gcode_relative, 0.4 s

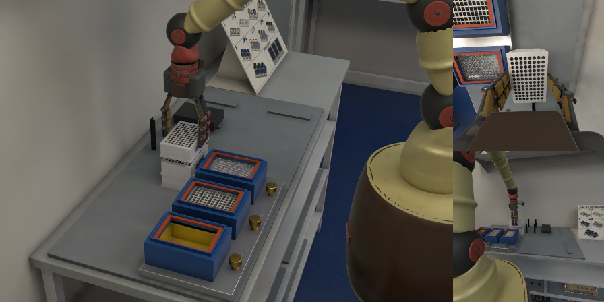R 632 -115 1003, 0 0 -100, 97 -25 0, 81. Base. Camera 443 1133 1752, 5 -84 -53, -100 -8 3

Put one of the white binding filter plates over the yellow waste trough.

G91 G1 X0.8 Y-0.1 Z7.0 A0.0 B0.0 C0.0 S74.7
